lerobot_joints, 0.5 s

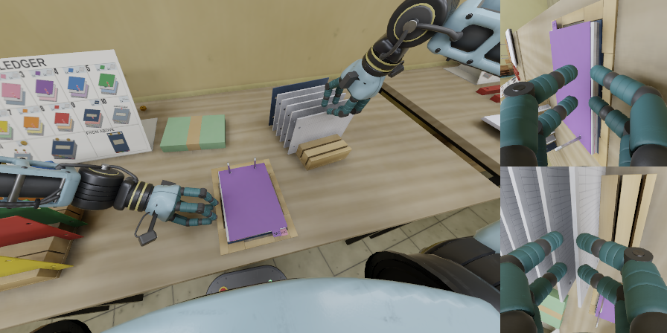R joints -30 112 46 112 -76 79 28, 476 -315 170, 32 5 -95, -94 -15 -32, 12, tips 19 -27 131, 19 1 127, -19 1 127, -19 -27 131. L joints -34 142 11 137 33 32 48, 294 57 52, -15 -82 -55, 0 55 -83, 11, tips 19 14 131, 19 -14 131, -19 -14 131, -19 13 131. Torso joints 604. Base. Camera 125 -14 446, 58 -10 -80, -18 -98 0
{"right_j1.pos": -29.7, "right_j2.pos": 111.7, "right_j3.pos": 46.3, "right_j4.pos": 111.7, "right_j5.pos": -75.8, "right_j6.pos": 79.4, "right_j7.pos": 27.9, "right_grip.pos": 11, "right_thumb_x.pos": 18.8, "right_thumb_y.pos": -27.5, "right_thumb_z.pos": 131.4, "right_index_x.pos": 18.6, "right_index_y.pos": 1.0, "right_index_z.pos": 126.9, "right_middle_x.pos": -18.6, "right_middle_y.pos": 0.8, "right_middle_z.pos": 126.7, "right_ring_x.pos": -18.6, "right_ring_y.pos": -26.6, "right_ring_z.pos": 131.4, "left_j1.pos": -34.1, "left_j2.pos": 142.5, "left_j3.pos": 11.1, "left_j4.pos": 137.5, "left_j5.pos": 32.5, "left_j6.pos": 32.1, "left_j7.pos": 48.3, "left_grip.pos": 10, "left_thumb_x.pos": 18.6, "left_thumb_y.pos": 13.8, "left_thumb_z.pos": 130.6, "left_index_x.pos": 18.6, "left_index_y.pos": -13.6, "left_index_z.pos": 131.1, "left_middle_x.pos": -18.6, "left_middle_y.pos": -13.9, "left_middle_z.pos": 130.7, "left_ring_x.pos": -18.6, "left_ring_y.pos": 13.4, "left_ring_z.pos": 130.6, "t1.pos": 604.4, "forward.pos": 0.0, "left.pos": 0.0, "turn_left.pos": 0.0}

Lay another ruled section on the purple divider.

{"right_j1.pos": -29.7, "right_j2.pos": 111.6, "right_j3.pos": 46.3, "right_j4.pos": 111.7, "right_j5.pos": -75.9, "right_j6.pos": 79.4, "right_j7.pos": 27.9, "right_grip.pos": 11, "right_thumb_x.pos": 18.8, "right_thumb_y.pos": -28.1, "right_thumb_z.pos": 130.8, "right_index_x.pos": 18.6, "right_index_y.pos": 1.2, "right_index_z.pos": 126.1, "right_middle_x.pos": -18.6, "right_middle_y.pos": 0.7, "right_middle_z.pos": 126.7, "right_ring_x.pos": -18.6, "right_ring_y.pos": -26.6, "right_ring_z.pos": 131.7, "left_j1.pos": -24.3, "left_j2.pos": 147.0, "left_j3.pos": 13.2, "left_j4.pos": 133.1, "left_j5.pos": 20.6, "left_j6.pos": 42.1, "left_j7.pos": 58.9, "left_grip.pos": 3, "left_thumb_x.pos": 18.6, "left_thumb_y.pos": 12.4, "left_thumb_z.pos": 131.2, "left_index_x.pos": 18.6, "left_index_y.pos": -11.3, "left_index_z.pos": 130.9, "left_middle_x.pos": -18.6, "left_middle_y.pos": -12.0, "left_middle_z.pos": 130.9, "left_ring_x.pos": -18.6, "left_ring_y.pos": 12.1, "left_ring_z.pos": 130.9, "t1.pos": 605.0, "forward.pos": -0.1, "left.pos": 0.0, "turn_left.pos": 0.0}
